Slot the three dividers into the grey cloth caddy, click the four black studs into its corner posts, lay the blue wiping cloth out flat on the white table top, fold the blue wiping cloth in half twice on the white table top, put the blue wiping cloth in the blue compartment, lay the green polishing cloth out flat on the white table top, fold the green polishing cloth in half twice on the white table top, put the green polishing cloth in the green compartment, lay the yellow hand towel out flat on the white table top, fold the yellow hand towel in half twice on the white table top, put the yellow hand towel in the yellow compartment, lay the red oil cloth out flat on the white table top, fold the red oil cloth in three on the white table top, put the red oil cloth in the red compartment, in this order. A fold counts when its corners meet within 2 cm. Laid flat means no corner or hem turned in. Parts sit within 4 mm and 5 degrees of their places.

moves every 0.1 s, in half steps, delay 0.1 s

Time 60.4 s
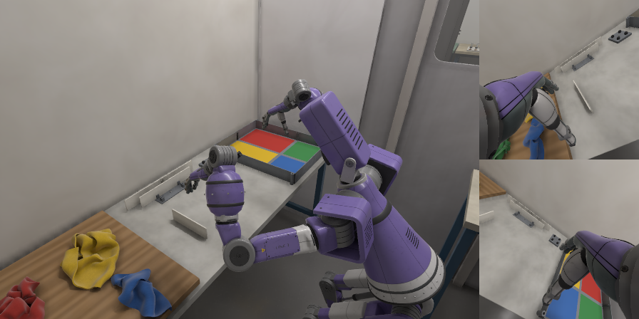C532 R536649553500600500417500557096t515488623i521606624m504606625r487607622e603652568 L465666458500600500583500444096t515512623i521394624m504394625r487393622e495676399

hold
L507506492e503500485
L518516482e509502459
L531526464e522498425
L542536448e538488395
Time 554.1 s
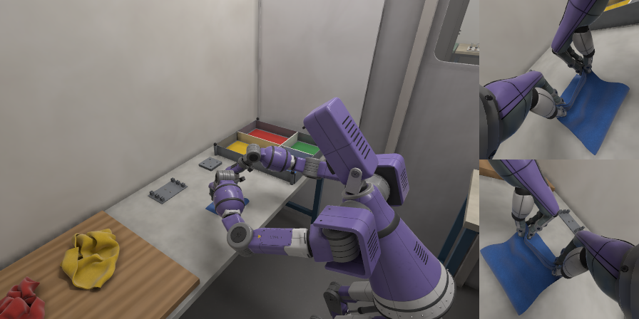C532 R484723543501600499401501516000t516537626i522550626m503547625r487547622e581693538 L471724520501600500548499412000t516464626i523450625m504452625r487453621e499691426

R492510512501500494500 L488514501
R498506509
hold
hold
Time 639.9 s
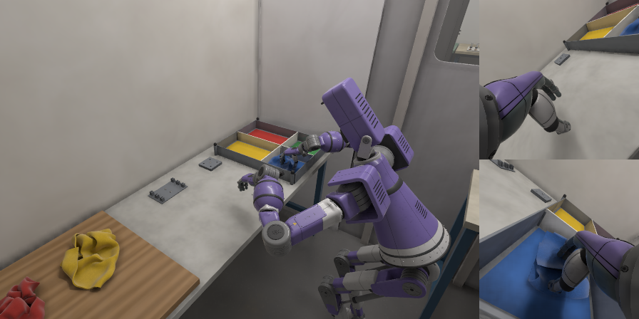C532 R563735610489599507419487557058t515511624i521583626m504584625r488584622e664695605 L507715523490599512561515422059t514490624i521416625m504416625r487415621e527688424

R505506497499500496500t501492500i500502500m500502500r500502500
R505506495497500497500t501486499i500506500m500506500r500505500
R507506494497500497500t501489500i500501500m500501500r500501500
R507506494t501483499i500506500m500506500r500506500
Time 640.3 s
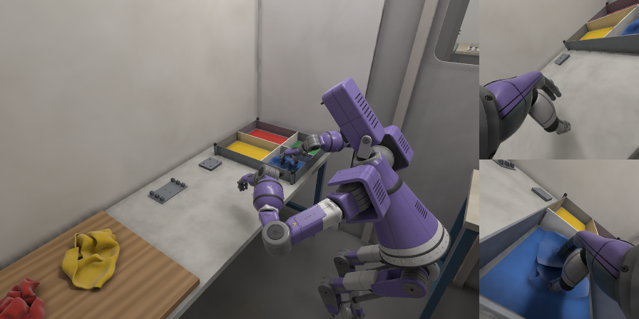C532 R564735609490599506418488557064t515509625i521588626m504588625r488588622e664695605 L507716523491599512561515422059t514490624i521416625m504416625r487415621e527688424

R507506494499500496500i500502500m500502500r500503500
R507506496497500497500t500481497i500507500m500508500r500508500
R507506496497500497500t500486497i500504500m500504500r500504500
R508504498t500487497i500508500m500508500r500508500
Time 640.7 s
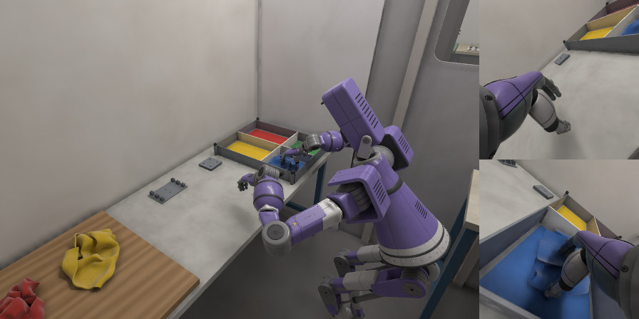C532 R565736608493600505418491557083t515495624i521593626m504593625r488594622e664695605 L507716523490599512561515422059t514490624i521416625m504416625r487415621e527688424

R505500497500500498500t500502501i500504500m500504500r500504500
R505498497498500498500t500503501i500506499m500507500r500507500
R503500497497500497500t500506502i500503499m500504500r500503500
R503500497t499500500i500505499m500505500r500505500
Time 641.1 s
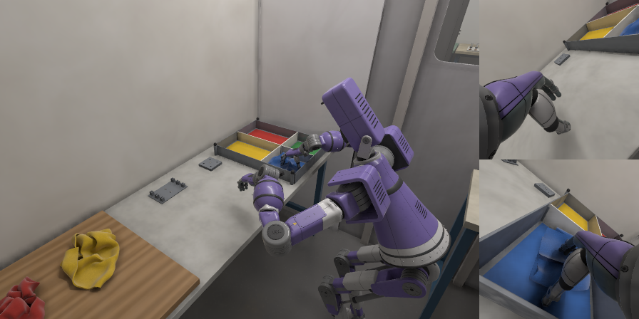C532 R567736607494600503418493557096t515488623i521601626m504600625r487602622e664694605 L507715523490599512561515422059t514490624i521416625m504416625r487415621e527688424

Rt500499500m500503500
R502500500
hold
hold
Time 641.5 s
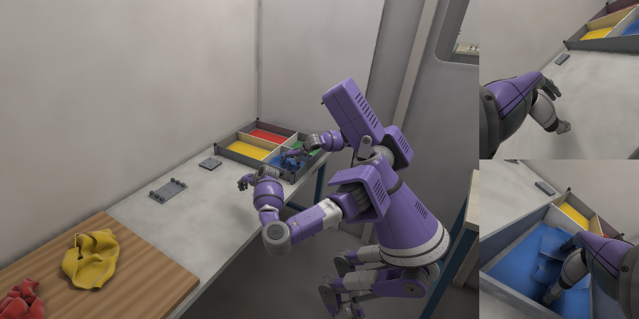C532 R568736607496600503418495557096t515488623i521605624m504605625r487607622e664694605 L507715523490599512561515422059t514490624i521416625m504416625r487415621e527688424

hold
R500490500
R500480500m500501500
R500472502
R500464502
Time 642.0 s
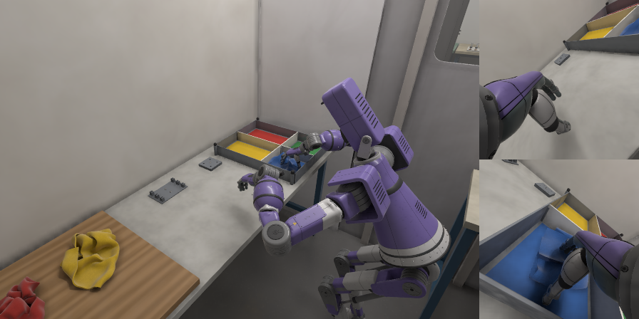C532 R567734607496600503418495557096t515488623i521605624m504606625r487607622e664693605 L507715523490599512561515422059t514490624i521416625m504416625r487415621e527688424

R499460504
R498460509500498498500
R493456522497488497500
R485448534497478497500e488472509
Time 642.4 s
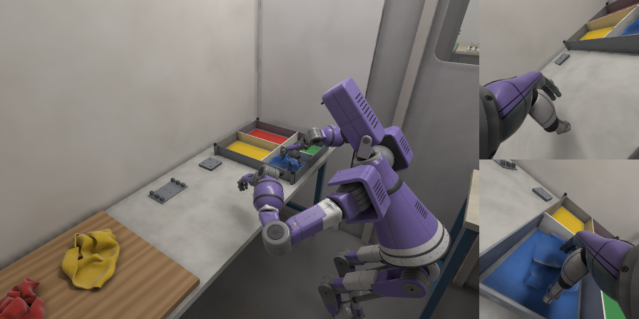C532 R567726608496600503418495557096t515488623i521605624m504606625r487607622e663691606 L507715523490599512561515422059t514490624i521416625m504416625r487415621e527688424

R481448543497474497500
R481450545499476496500
R485462536499480496500
R489474525500486498500
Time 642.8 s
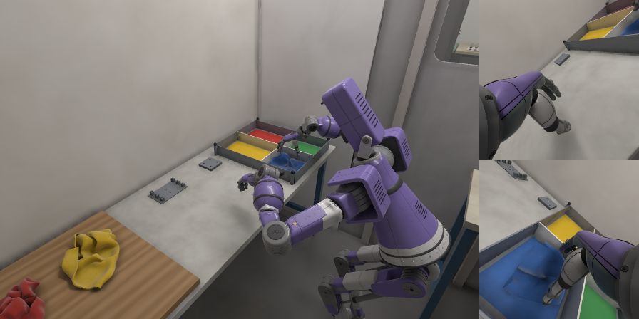C532 R564715617499600501409499542096t515488623i521605624m504606625r487607622e660686608 L507715523490599512561515422059t514490624i521416625m504416625r487415621e527688424

R495486513500492500500
R499494506
hold
R500500500
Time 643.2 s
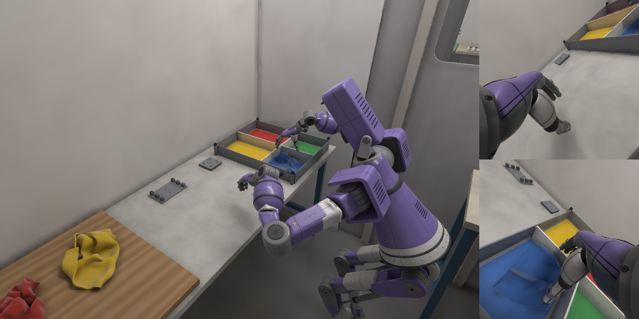C532 R563711620500600500406500535096t515488623i521605624m504606625r487607622e657684608 L507715523490599512561515422059t514490624i521416625m504416625r487415621e527688424

R500502498t500502501i500496501m500497500r500497500
R498508490500502500500t500503501i500495502m500499500r500495500
R497516478500506500500t500512503i500490503m500496501r500492500
R496524462500508502500t500504501i500494500m500496500r500498500
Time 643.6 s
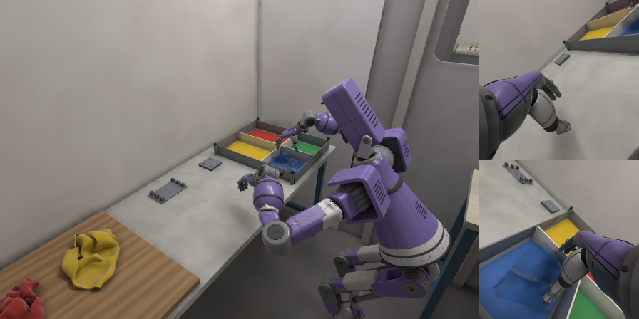C532 R562712619500600500407500536096t515491624i521602625m504605625r488602622e657685608 L507715523490599512561515422059t514490624i521416625m504416625r487415621e527688424

R493530452500510502500t500507500i500492500m500491500r500495500
R493530448500512502500t500507499i500494499m500489500r500491500
R493530450500512502500t499508499i500492499m500489500r500489500
R496532456500510502500t499509499i500491499m500489499r500489500
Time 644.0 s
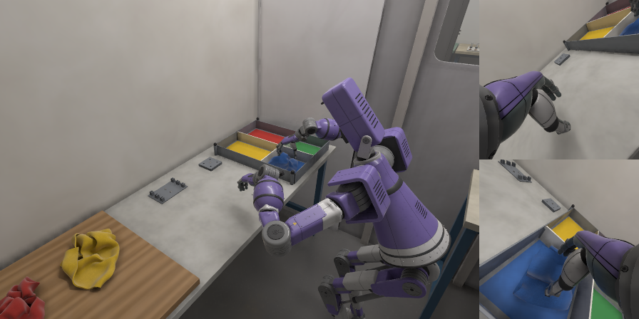C532 R561719608498600501410498544076t516501625i521591626m504594626r488594622e657688607 L507715523490599512561515422059t514490624i521416625m504416625r487415621e527688424

R499532467500508502500t500511500i500490500m500488500r500489500
R502530481t500511500i500489500m500488500r500489500
R502530489t500510500i500495500m500494500r500494500e506506499
R502528498500500502500t500503500i500495500m500495500r500495500
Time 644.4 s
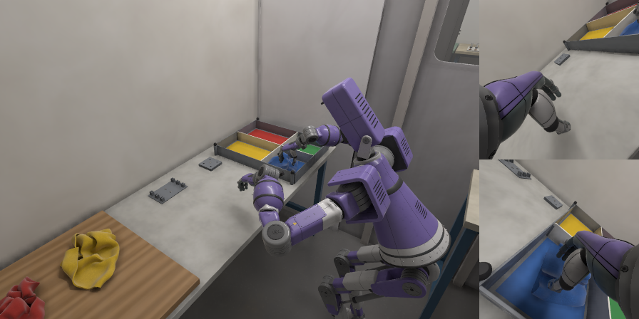C532 R561725602497600501412497548050t515514624i521578626m504579625r488580622e656692606 L507715523490599512561515422059t514490624i521416625m504416625r487415621e527688424

R500526500t500502500i500498500m500497500
R502528500t500504500i500496500m500498500
R502530500502500500500t501513498i500492499m500496499
R500524502t500501500i500499500m500499500
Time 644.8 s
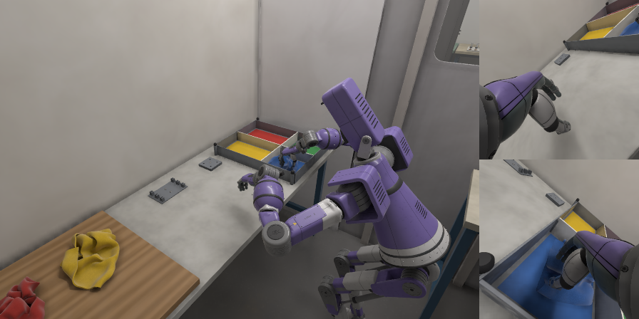C532 R561731602496600501412496548042t515519624i521574625m504576625r488577622e658694606 L507715523490599512561515422059t514490624i521416625m504416625r487415621e527688424

R498518500i500503500
hold
hold
R500500500
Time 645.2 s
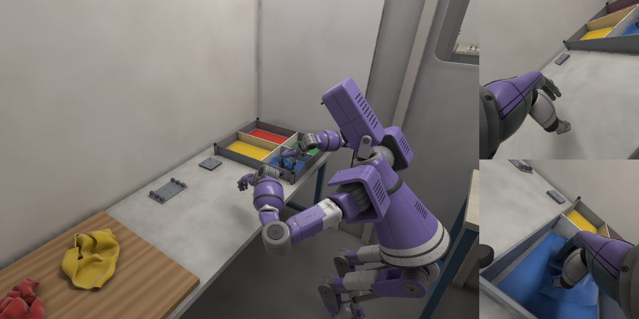C532 R561735602497600502412496548042t515519624i521576625m504575625r488577622e658695605 L507715523490599512561515422059t514490624i521416625m504416625r487415621e527688424

hold
Rt500503500i500497500m500497500r500496500
Ri500498500m500499500r500493500
Rt501509499i500496500m500498500
Rt500501500i500499500r500498500
Rt500505499i500496499m500497499r500497500
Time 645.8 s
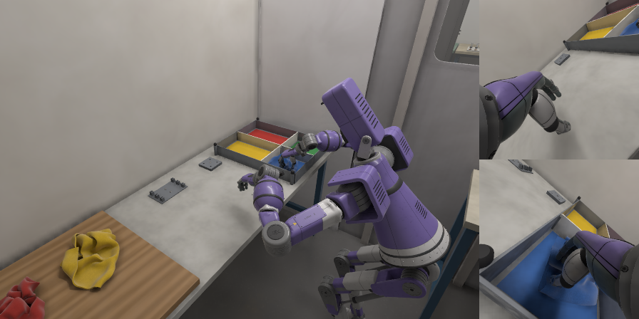C532 R561735602496600502412496548036t515522624i521573625m504573625r488571622e658695605 L507715523490599512561515422059t514490624i521416625m504416625r487415621e527688424

Rt499500500i500498500m500498500r500499500
Rt500501500i500499500m500499500r500497500
Rt501507499i500496500m500498500r500500499
Rt500499500i500501500m500501500
Rt500504500i500497500m500498500r500501500
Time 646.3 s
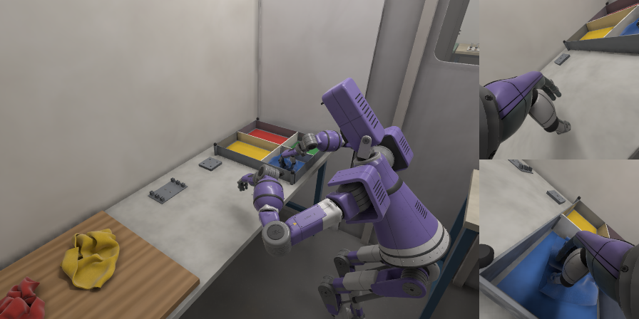C532 R561735602496600502412496548026t515528624i521569625m504570625r488568621e658695605 L507715523490599512561515422059t514490624i521416625m504416625r487415621e527688424

Rt499498501i500499500r500498500
Rt500501500i500496500m500496500r500497500
R500498498i500497500m500495500r500497500
Rt500504499i500499500m500499500
R500500500t500500501i500499500m500499500
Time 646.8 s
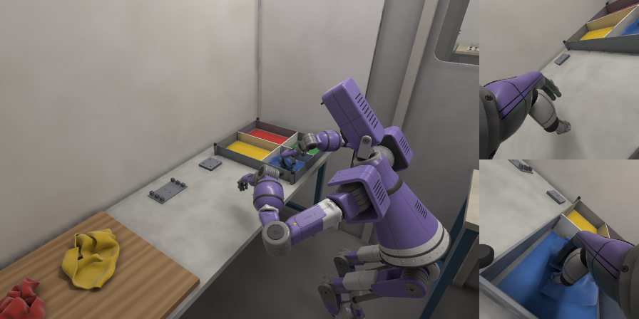C532 R561734602497600502412496548024t515528624i521566625m504567625r488566621e658695605 L507715523490599512561515422059t514490624i521416625m504416625r487415621e527688424

Rt500502500i500499500m500499500
Rt501508498i500495499m500497499
Rt500502500i500499500m500499500
Ri500499501m500498501r500497500
Ri500502501m500501501r500494500
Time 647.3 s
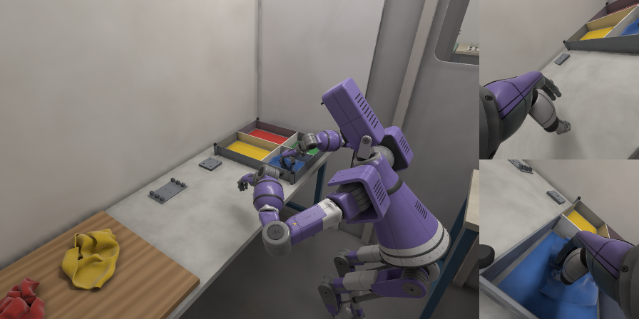C532 R561734602496600502412496548014t516534623i521563625m504565625r488566622e658695605 L507715523490599512561515422059t514490624i521416625m504416625r487415621e527688424

Rt500505499i500497499m500498499r500494500
R500500502t499500500i500498500m500499500r500498500
Rt500505498i500495499m500497499r500497500
Rt501510497i500493498m500496499
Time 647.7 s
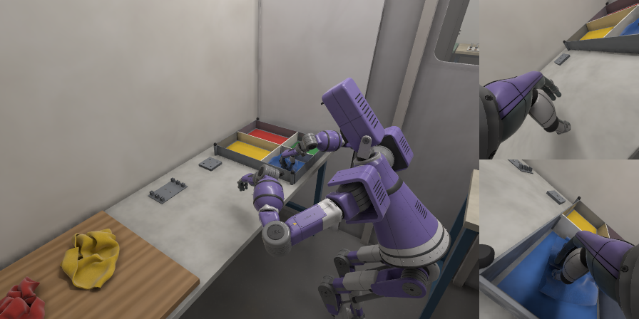C532 R561734602497600502412496548013t515534624i521562625m504563625r488560622e658695605 L507715523490599512561515422059t514490624i521416625m504416625r487415621e527688424

Rm500496499r500497500
R498500500t500495502i500501501m500499501r500499500
Rt499495503i500501502m500497501r500498500
Rt499497503i500500502m500497501r500495500
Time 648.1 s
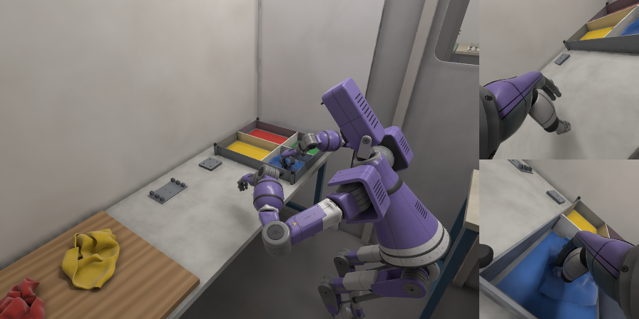C532 R561734602497600502412496548003t516540622i521557624m504560624r488557622e658695605 L507715523490599512561515422059t514490624i521416625m504416625r487415621e527688424

R500498500t500502501i500496500m500495500
Rt500505500i500494500m500495500r500495500
Rt500506500i500494500m500495500r500495500
Rt500506500i500495500m500495500r500495500
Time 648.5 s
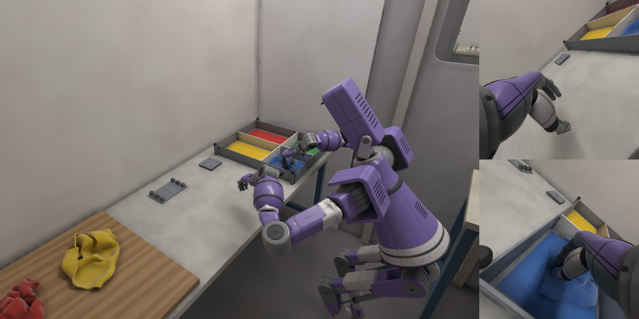C532 R561734603496600502412496548002t515538625i521555626m504555625r488553622e658695605 L507715523490599512561515422059t514490624i521416625m504416625r487415621e527688424

R500502498t500507500i500493499m500494500r500496500
Rt500508499i500493498m500494500
Rt500509497i499492498m500497499
Rt502519494i499488496m500494497
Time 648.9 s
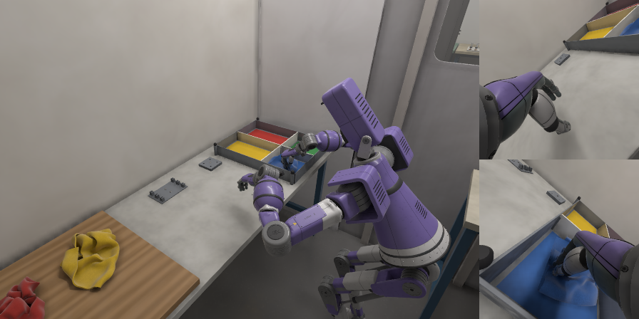C532 R561734602496600502412496548000t514538627i522552626m504551627r487547622e658695605 L507715523490599512561515422059t514490624i521416625m504416625r487415621e527688424

Rt502526491i498485494m501492496
Ri498485494
R500496500
R500490500t503525491
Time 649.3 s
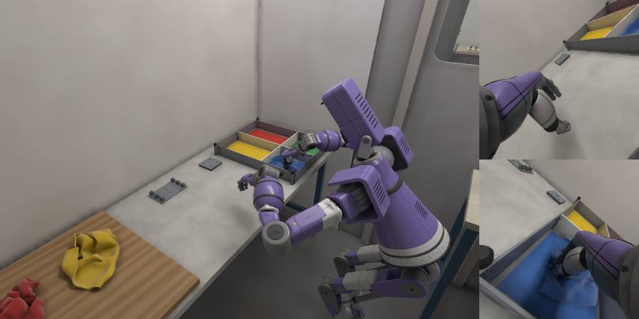C532 R561734602496600502412496548000t514540626i521552626m504550627r488547622e658695605 L507715523490599512561515422059t514490624i521416625m504416625r487415621e527688424

R500482502
R500476502
R502472500
R502470498
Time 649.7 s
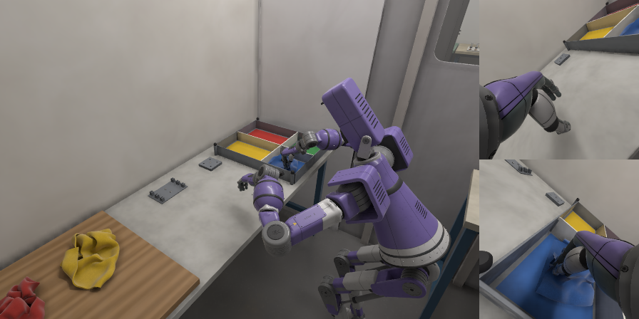C532 R561731602496600502412496548000t514540626i521552626m504550627r488547622e657694606 L507715523490599512561515422059t514490624i521416625m504416625r487415621e527688424

R500472500
R500478498
R500484498
hold
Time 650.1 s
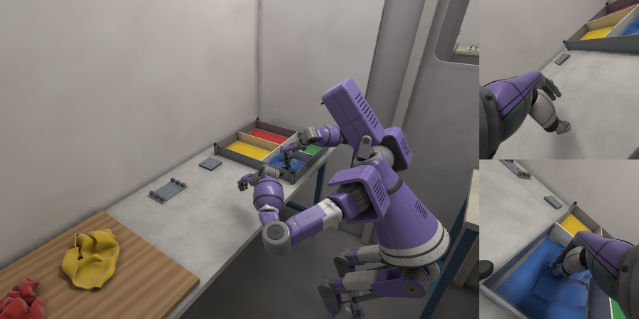C532 R561725602496600502412496548000t514540626i521552626m504550627r488547622e657692606 L507715523490599512561515422059t514490624i521416625m504416625r487415621e527688424

hold
hold
hold
hold
R500486500501500504500 L497496497503500497500
